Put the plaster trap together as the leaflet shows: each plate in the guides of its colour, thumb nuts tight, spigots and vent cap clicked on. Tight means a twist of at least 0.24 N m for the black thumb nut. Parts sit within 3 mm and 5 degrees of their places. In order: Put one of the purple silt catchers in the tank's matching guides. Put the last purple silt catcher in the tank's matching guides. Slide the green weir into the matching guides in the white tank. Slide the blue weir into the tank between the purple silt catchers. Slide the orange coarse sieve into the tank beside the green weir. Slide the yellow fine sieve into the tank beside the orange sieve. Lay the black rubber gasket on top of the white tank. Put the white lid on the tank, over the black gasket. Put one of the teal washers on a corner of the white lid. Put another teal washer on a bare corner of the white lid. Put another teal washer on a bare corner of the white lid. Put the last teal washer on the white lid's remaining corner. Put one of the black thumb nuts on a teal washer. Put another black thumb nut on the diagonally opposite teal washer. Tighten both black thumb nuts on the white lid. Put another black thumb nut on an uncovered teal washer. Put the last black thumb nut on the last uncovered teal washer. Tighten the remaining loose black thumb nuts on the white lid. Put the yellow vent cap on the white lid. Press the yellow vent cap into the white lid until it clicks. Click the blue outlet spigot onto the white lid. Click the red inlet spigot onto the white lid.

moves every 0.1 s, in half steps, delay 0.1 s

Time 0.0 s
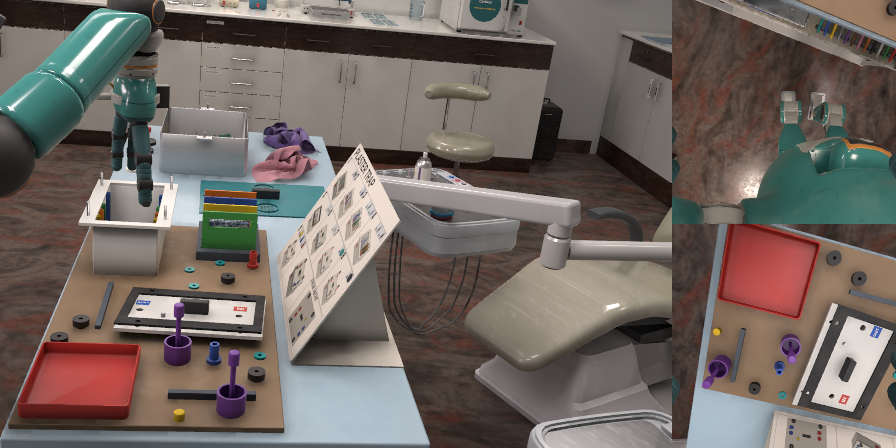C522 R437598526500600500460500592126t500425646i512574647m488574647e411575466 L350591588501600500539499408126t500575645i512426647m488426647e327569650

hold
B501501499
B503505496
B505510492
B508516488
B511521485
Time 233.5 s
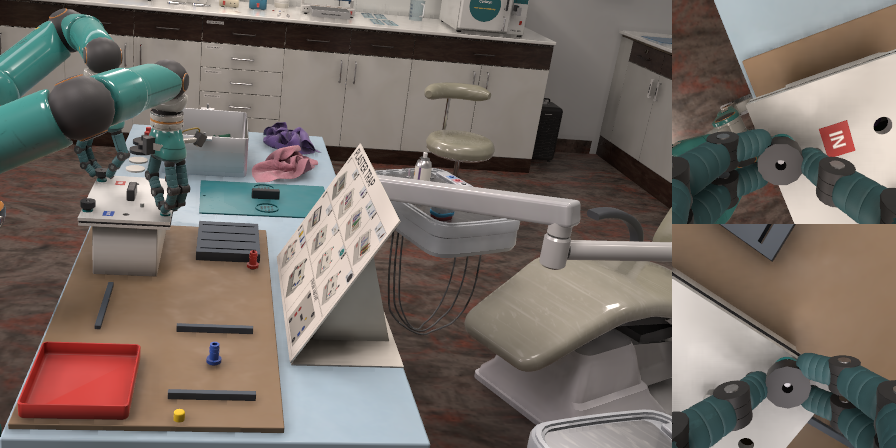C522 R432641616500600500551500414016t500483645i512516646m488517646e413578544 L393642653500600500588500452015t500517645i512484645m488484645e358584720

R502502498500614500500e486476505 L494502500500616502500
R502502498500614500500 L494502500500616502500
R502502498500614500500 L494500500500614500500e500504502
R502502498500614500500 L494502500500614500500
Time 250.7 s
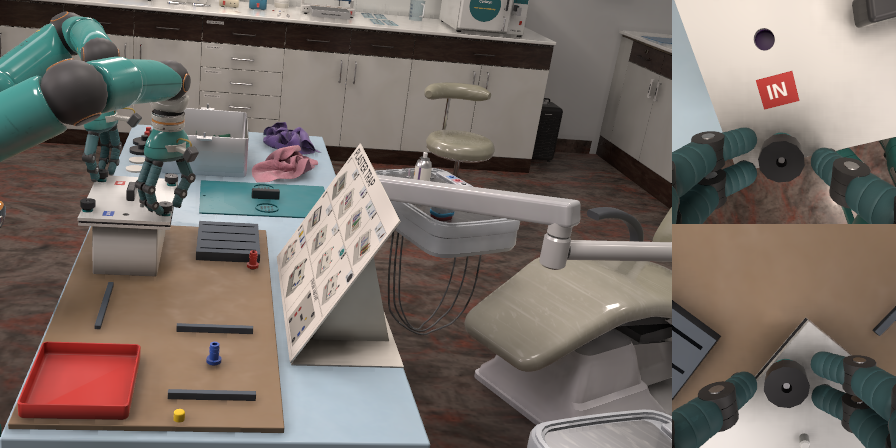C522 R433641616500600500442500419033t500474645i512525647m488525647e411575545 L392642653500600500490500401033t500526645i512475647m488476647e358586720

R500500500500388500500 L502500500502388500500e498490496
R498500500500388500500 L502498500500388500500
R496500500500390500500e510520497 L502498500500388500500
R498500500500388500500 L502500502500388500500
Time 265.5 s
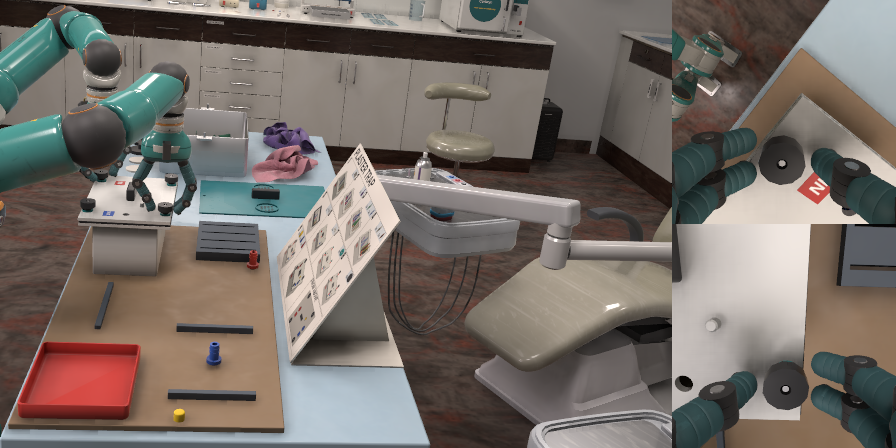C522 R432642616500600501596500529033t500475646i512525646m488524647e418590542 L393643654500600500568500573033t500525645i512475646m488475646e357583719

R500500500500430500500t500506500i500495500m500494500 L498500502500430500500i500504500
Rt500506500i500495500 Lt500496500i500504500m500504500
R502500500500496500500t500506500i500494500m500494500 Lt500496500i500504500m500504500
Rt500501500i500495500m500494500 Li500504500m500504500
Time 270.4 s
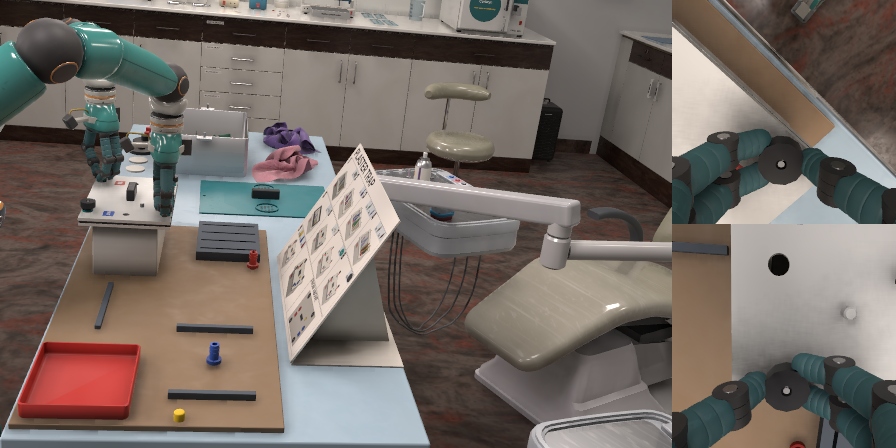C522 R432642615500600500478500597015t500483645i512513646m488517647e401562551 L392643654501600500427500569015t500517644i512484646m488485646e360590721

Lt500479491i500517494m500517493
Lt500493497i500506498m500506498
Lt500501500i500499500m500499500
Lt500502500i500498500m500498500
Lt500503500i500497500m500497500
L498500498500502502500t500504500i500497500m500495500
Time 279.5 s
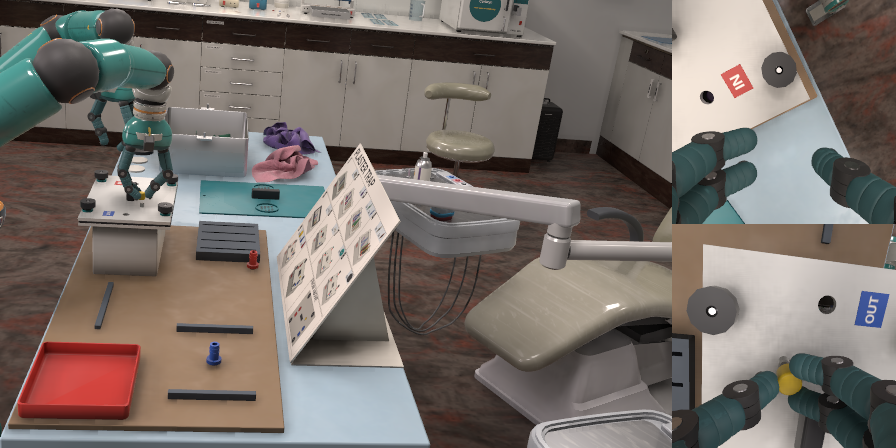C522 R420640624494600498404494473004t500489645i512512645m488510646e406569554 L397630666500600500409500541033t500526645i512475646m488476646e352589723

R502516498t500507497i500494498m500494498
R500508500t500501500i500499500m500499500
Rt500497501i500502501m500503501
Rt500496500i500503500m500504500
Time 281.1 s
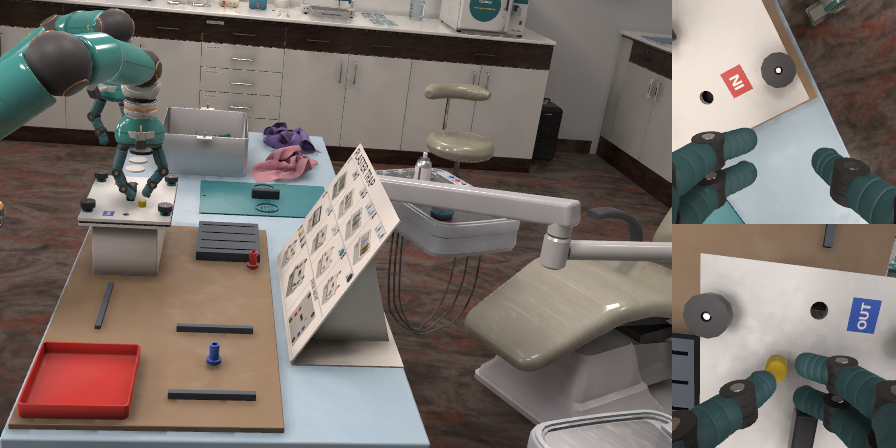C522 R419638623500600500404500472008t500487646i512514646m488512647e404566551 L397630666500600500409500541033t500526645i512475646m488476646e352589723

Rt500506500i500495500m500495500
R500502500i500495500m500495500
R500508500i500495500m500495500
R500516500i500495500m500497500
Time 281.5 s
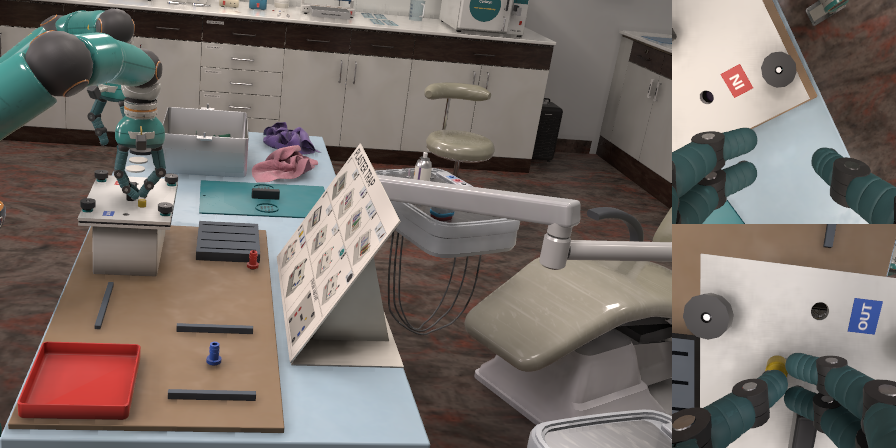C522 R419639623500600500404500472000t500494646i512508647m488506647e404567551 L397630666500600500409500541033t500526645i512475646m488476646e352589723

R500522500t500503499i500498499m500498499
R498524500t500507497i500496498m500495498
R498524498t500510495i500493496m500492496
R496522498t500511495i500492496m500490495
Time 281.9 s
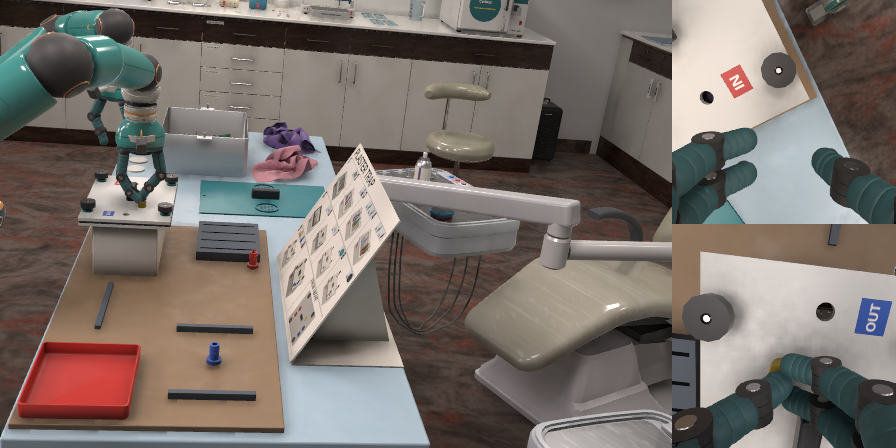C522 R420640623501600501404502473000t500497644i512506646m488505647e405567551 L397630666500600500409500541033t500526645i512475646m488476646e352589723

hold
R492520498
R492518498
R494506498t500505498i500496498m500495497
R496494498498500506500t500497500i500502500m500502499
R504494500498500508500t500484502i500513501m500514501
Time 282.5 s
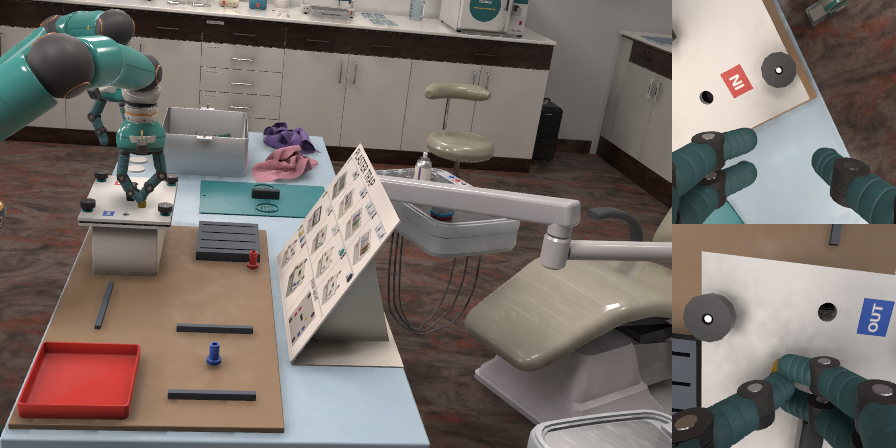C522 R419640623500600500404500473000t500497644i512505645m488504646e405567551 L397630666500600500409500541033t500526645i512475646m488476646e352589723

R512500505497500510500t500483502i500514501m500515501
R510516505
R504526502
R500520498
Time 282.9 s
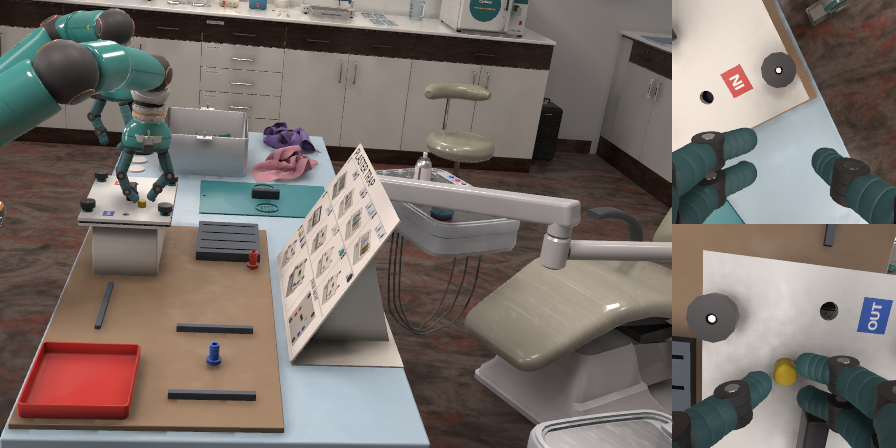C522 R421641623495600499404495473017t500482646i512517646m488517646e406570553 L397630666500600500409500541033t500526645i512475646m488476646e352589723

hold
hold
R500504500t500505500i500496500m500495500
hold
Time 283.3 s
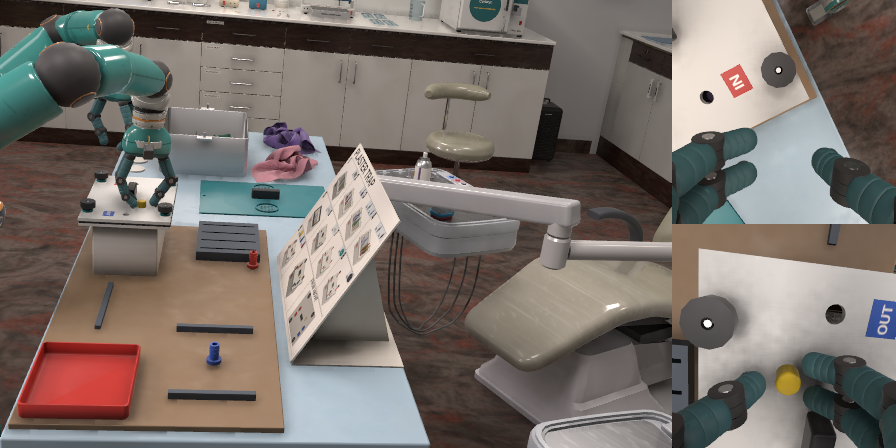C522 R421643623496600499404496473022t500480645i512519646m488519647e407571552 L397630666500600500409500541033t500526645i512475646m488476646e352589723

Rt500505500i500496500m500495500
Rt500505500i500496500m500495500
Ri500496500m500496500
Rt500501500i500500501m500499500
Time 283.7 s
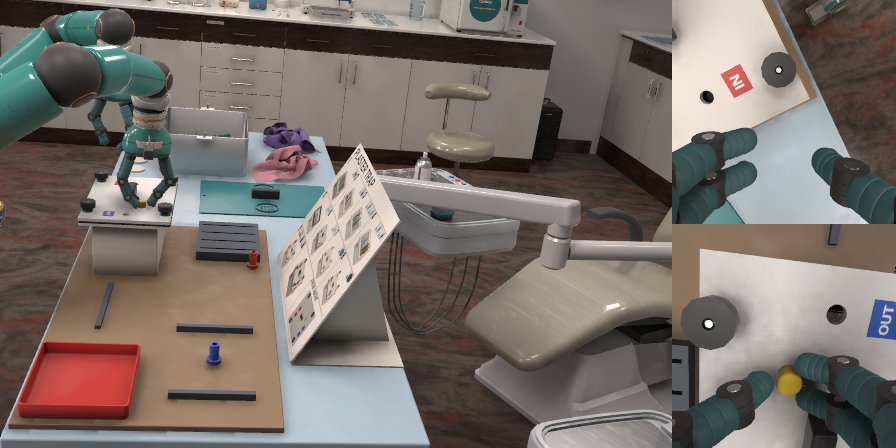C522 R421643623496600499404496473010t500486645i512514646m488513647e407571552 L397630666500600500409500541033t500526645i512475646m488476646e352589723

Rt500504499i500497499m500497499
Rt500507498i500495498m500494498
Rt500508497i500493497m500493497
Rm500494498
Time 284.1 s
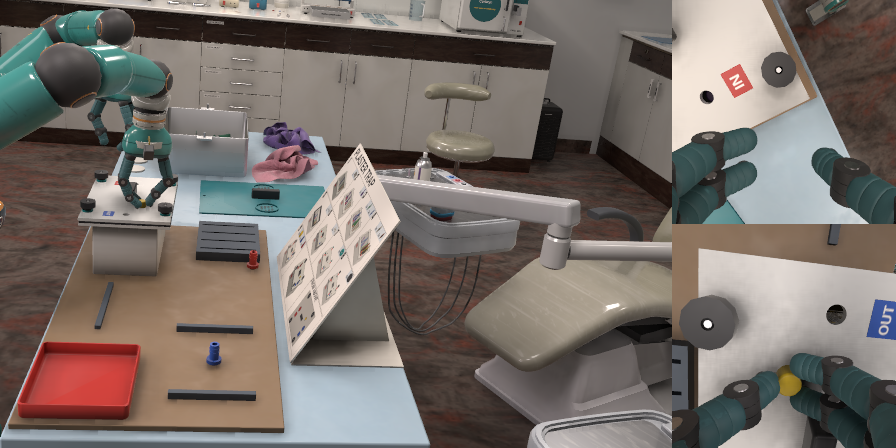C522 R421643623496600499404495473002t500491644i512511646m488510646e407571553 L397630666500600500409500541033t500526645i512475646m488476646e352589723

Rt500505498
Ri500498500
R498500500
R496496500t500503499
R496494500t500502500i500500501m500500501
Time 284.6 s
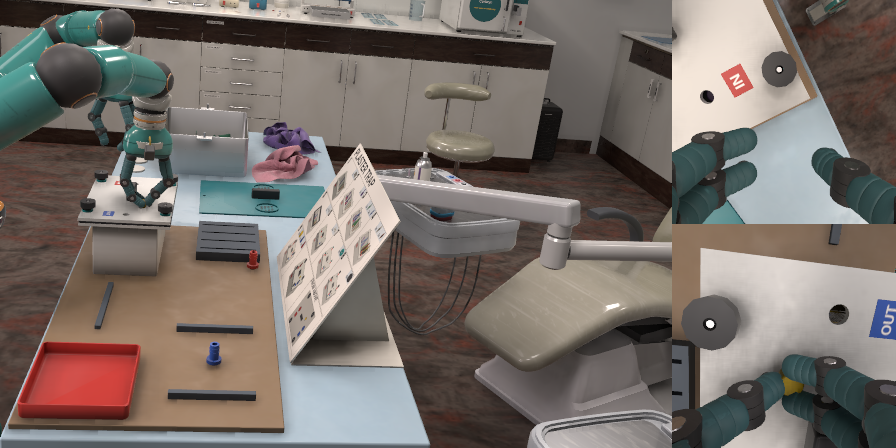C522 R421643623495600499404495473000t500493643i512507645m488506644e407571553 L397630666500600500409500541033t500526645i512475646m488476646e352589723

Rt500501500i500501501m500501501
Rt500501500i500502501m500502501
Rt500501500i500503501m500503501
Rt500499500
Ri500504501m500504501
Rt500496500i500507501m500507501
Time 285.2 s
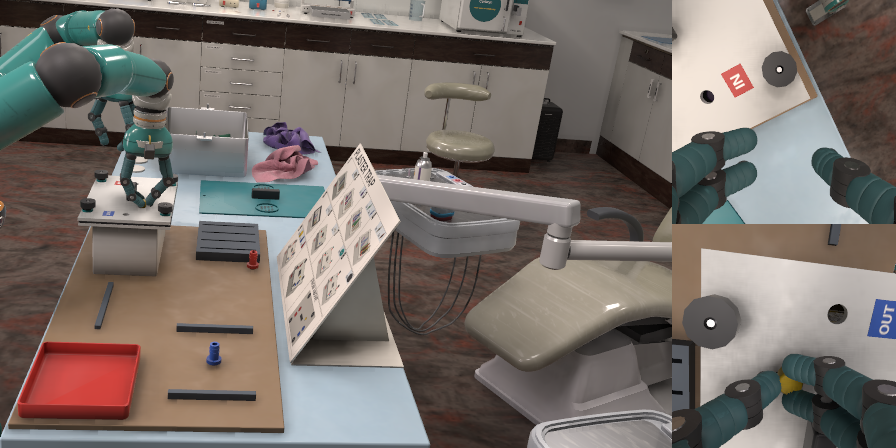C522 R421643623495600499404495473000t500489645i512507645m488506645e407571553 L397630666500600500409500541033t500526645i512475646m488476646e352589723

Rt500493500i500510501m500511501
Rt500492501i500511502m500512502
Ri500511502m500513502
R500498500500500500500i500505501m500506501
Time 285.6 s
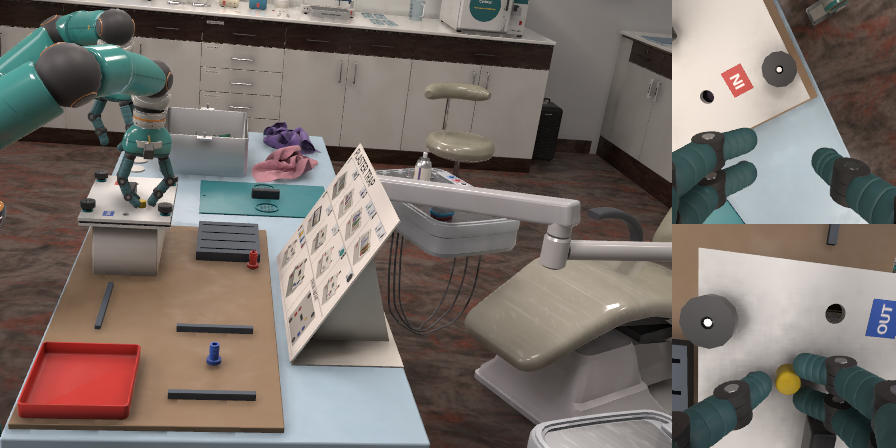C522 R421643623495600499404495473015t500483645i512516646m488515646e407571553 L397630666500600500409500541033t500526645i512475646m488476646e352589723

Rt500499500i500501500
R502500500
R502486500
R502464500
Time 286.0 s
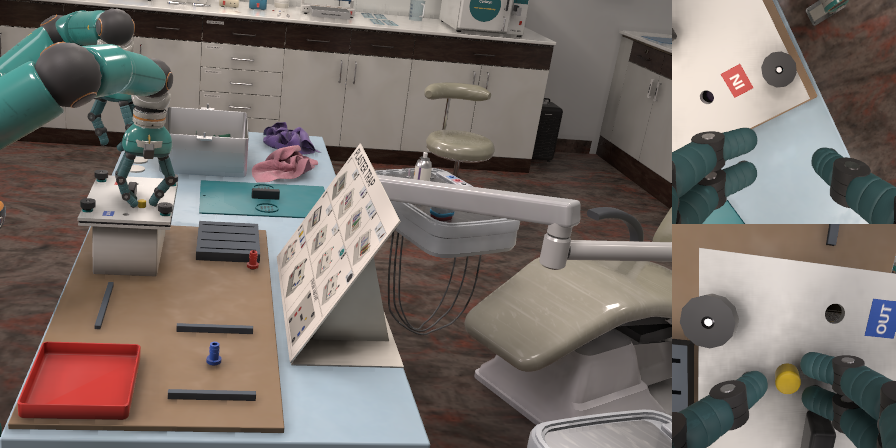C522 R421641623495600499404495473020t500481646i512518647m488518646e406570553 L397630666500600500409500541033t500526645i512475646m488476646e352589723

R509450488
R522452465
R538474438e501486448
R547506414500500498500
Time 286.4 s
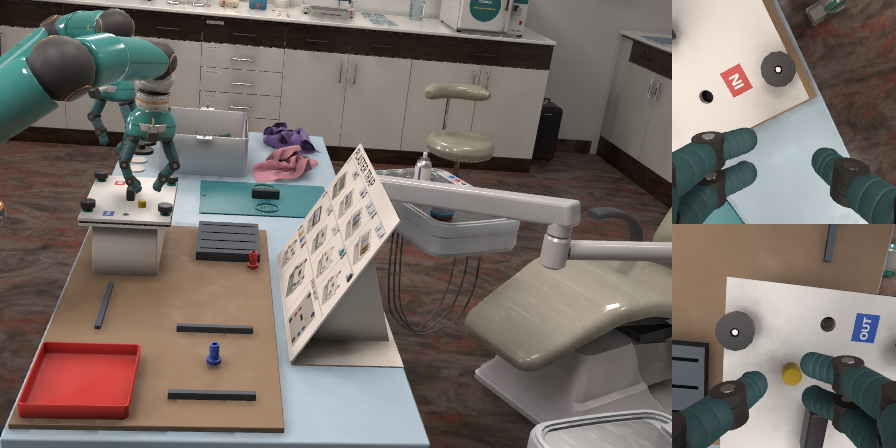C522 R425633616495600499404495473020t500481646i512518647m488519646e406567546 L397630666500600500409500541033t500526645i512475646m488476646e352589723

R554528403t500499500i500501500
R556536397
R556538397500500498500t500498500i500502500m500502500
R554536399
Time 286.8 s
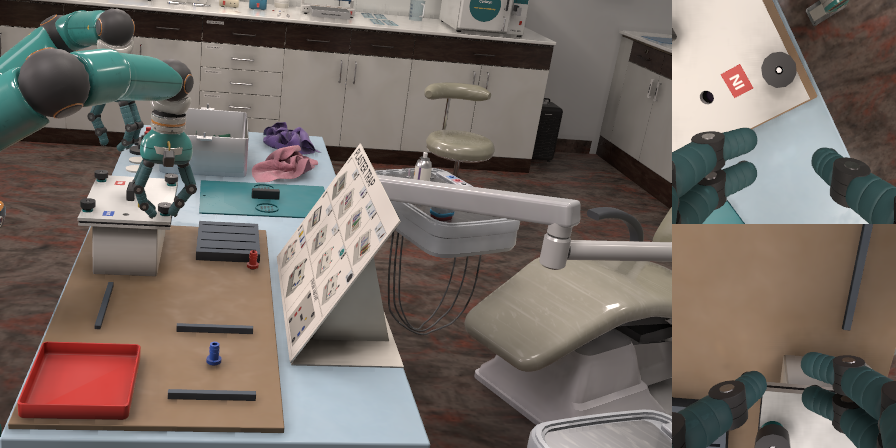C522 R437639594497600499404497473021t500480646i512519647m488519646e408570528 L397630666500600500409500541033t500526645i512475646m488476646e352589723

R554536399t500498500i500502500m500502500e500520428
R554536399500500498500
R554534399t500498500i500502500m500502500
R554536397
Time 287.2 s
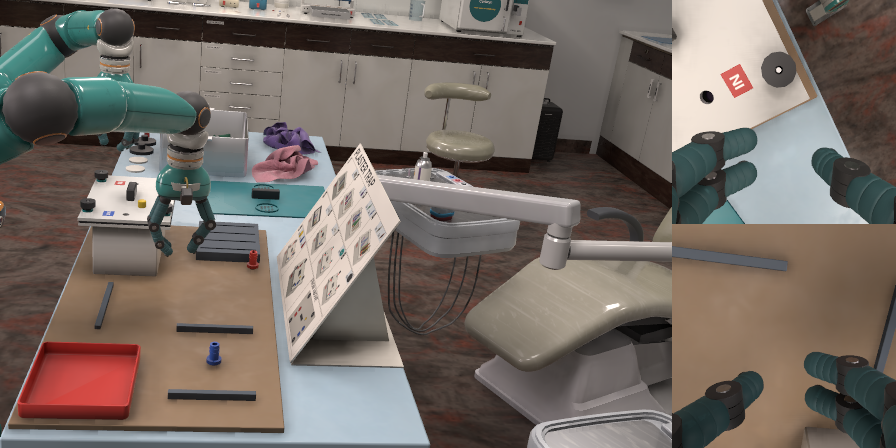C522 R447646575498600500404498473025t500478646i512521647m488521646e408574516 L397630666500600500409500541033t500526645i512475646m488476646e352589723

R556536397498500498500t500498500i500502500m500502500
R556536397e493526452
R554534401500500496500e492524458
R551534405e494526462
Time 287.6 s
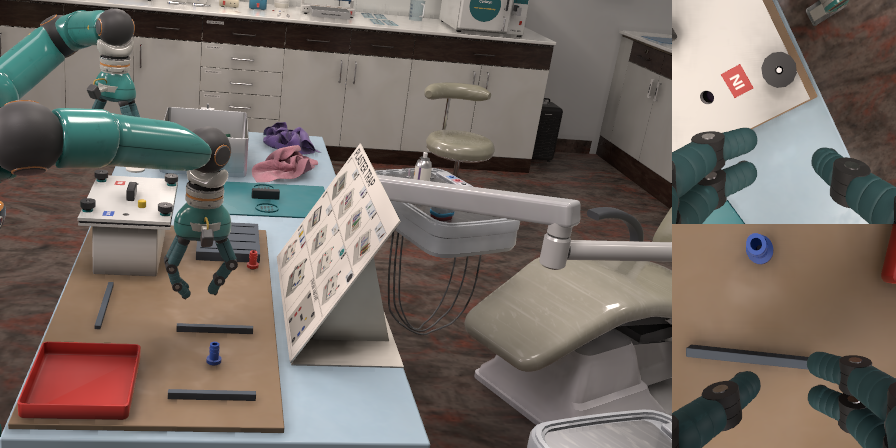C522 R460655550499600500404499473029t500476646i512523647m488523646e407582501 L397630666500600500409500541033t500526645i512475646m488476646e352589723

R545530414
R536522436
R522514459
R509506482
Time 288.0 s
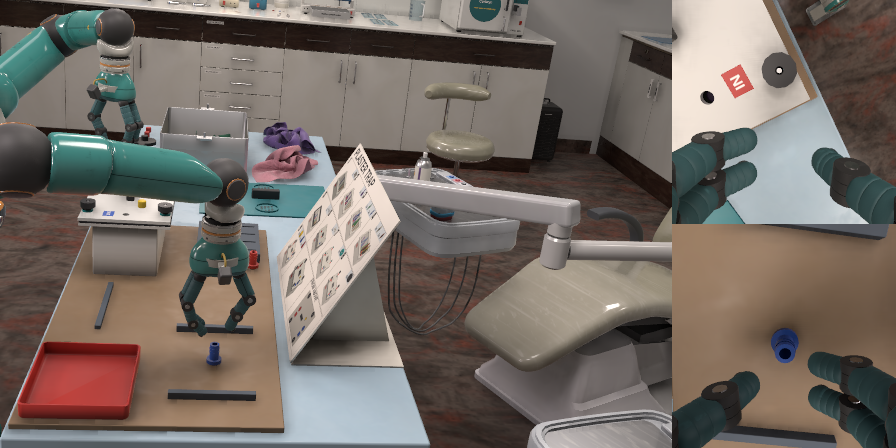C522 R468660536500600500404500473029t500476646i512523647m488523646e407587496 L397630666500600500409500541033t500526645i512475646m488476646e352589723

hold
hold
hold
R500520502
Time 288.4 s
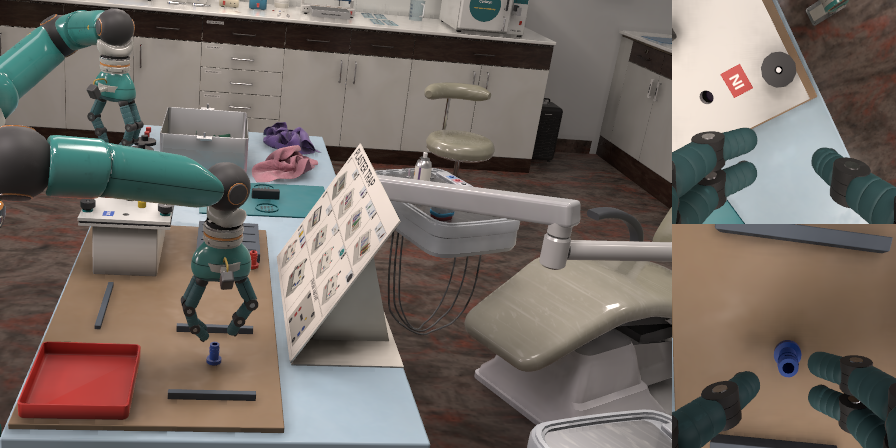C522 R468660535500600500404500473029t500476646i512523647m488523646e407587496 L397630666500600500409500541033t500526645i512475646m488476646e352589723

R498540504
R498550502
R500544500t500505500i500496500m500496500
R500526500t500512500i500488500m500488500
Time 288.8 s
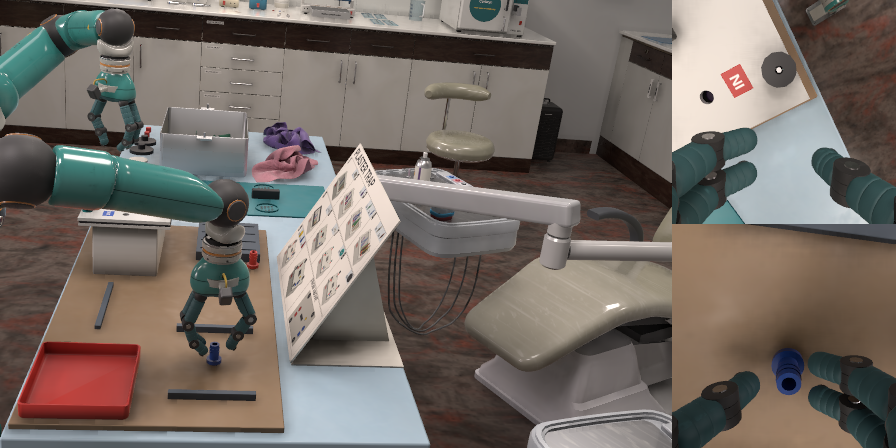C522 R468669536500600500404500473028t500477646i512522647m488522646e408591496 L397630666500600500409500541033t500526645i512475646m488476646e352589723

R500508500t500504499i500497499m500498499
Rt500503500i500497500m500498500
Rt500502500i500498500m500498500
Rt500506498i500495499m500495499
